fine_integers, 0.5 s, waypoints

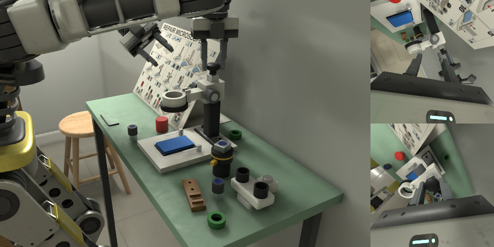R 485 -94 228, 0 0 -100, 96 -30 0, 35. L 394 47 232, 35 -84 -41, 82 7 57, 50. Base. Camera 78 -847 484, 36 82 -44, 92 -40 -1
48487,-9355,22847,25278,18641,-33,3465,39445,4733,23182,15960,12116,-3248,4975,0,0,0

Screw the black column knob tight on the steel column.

48453,-9268,22835,31180,3930,-3,0,39353,4809,23059,15962,12133,-3272,4975,-8,-6,0
